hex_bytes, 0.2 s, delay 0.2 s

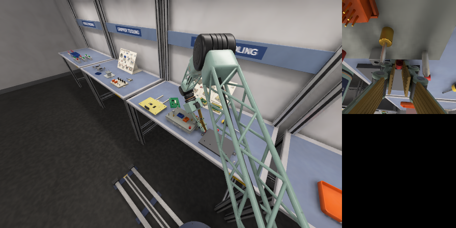R 258 701 586, 43 70 -57, 80 0 60, 16. Camera 1590, 0 68 73, 100 0 0

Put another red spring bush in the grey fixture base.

79B80179E800800800F30
